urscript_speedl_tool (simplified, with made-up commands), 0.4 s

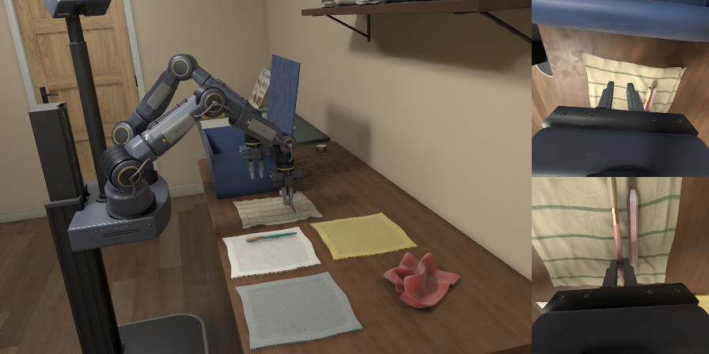R 28 664 1594, 0 100 0, 98 0 21, 10. L -83 599 1724, 0 100 0, 98 0 20, 23. Base. Camera 711, -3 33 94, 100 8 0

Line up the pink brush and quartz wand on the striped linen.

right: speedl(in_tool([0.022, 0.000, 0.065, 0.00, 0.00, 0.00]), a=5)
right: rq_move(238)
left: speedl(in_tool([0.000, 0.000, 0.000, 0.00, 0.00, 0.00]), a=5)
left: rq_move(202)
set_base([0.000, 0.000, 0.000])
